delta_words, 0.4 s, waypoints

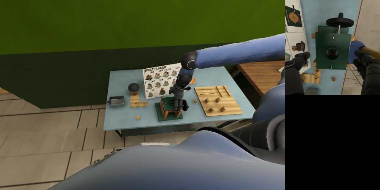R 234 709 404, 0 100 0, 13 0 -99, 134, tips 0 -80 177, 15 77 179, -15 77 179. Base. Camera 890, 0 84 54, 100 0 0

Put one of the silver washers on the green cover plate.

R left 19 up 30 away 3 cw 7 open 3t500499500i500502500m500502500 B500500500
